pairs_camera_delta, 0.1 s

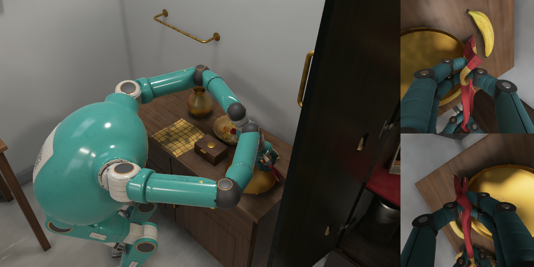R 277 130 1499, 40 57 72, -84 54 4, 0, tips 0 -10 145, 12 4 146, -12 4 147. L 232 52 1584, 41 58 71, 84 -54 -5, 0, tips 0 5 146, 12 -9 146, -12 -8 146. Base. Camera 1213, -1 -74 -67

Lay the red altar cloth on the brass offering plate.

R: position x=-11 y=+8 z=+0 rotation rx=+0.0 ry=-0.4 rz=+0.3 thumb thumb_x=+0 thumb_y=+16 thumb_z=-8 index index_x=+0 index_y=-12 index_z=-6 middle middle_x=+0 middle_y=-13 middle_z=-7 | L: position x=-11 y=+7 z=+1 rotation rx=+0.0 ry=-0.1 rz=+0.1 thumb thumb_x=+0 thumb_y=-17 thumb_z=-9 index index_x=+0 index_y=+13 index_z=-6 middle middle_x=+0 middle_y=+12 middle_z=-6 | base forward=+0 left=+0 turn_left=+0.0
